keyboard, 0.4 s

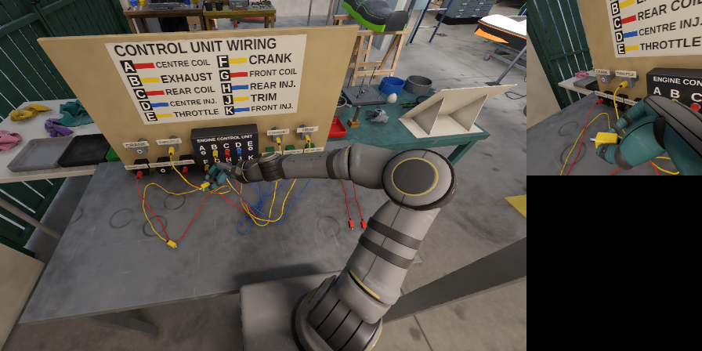R -168 502 398, -72 57 -39, -48 0 88, 4, tips 14 27 104, 14 51 105, 5 38 53. Base. Head -8 49. Camera 706, 0 75 66, 100 0 0

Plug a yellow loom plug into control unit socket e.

> d18 r4 w50 e22 x4 thumb 0 2 -1 index 0 -1 -1
